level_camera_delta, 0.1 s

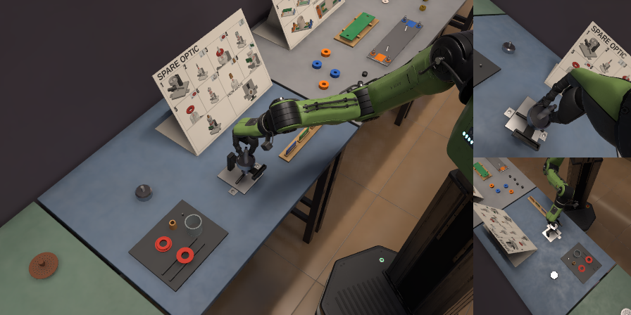R 25 1016 803, 0 100 0, -83 0 56, 0, tips 4 35 124, 27 54 125, 6 44 70, -10 41 63. Base. Camera 1157, 0 79 61, 100 0 0

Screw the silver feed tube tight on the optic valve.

R500500500500500500500t512513497i494486495m500500499r500500500
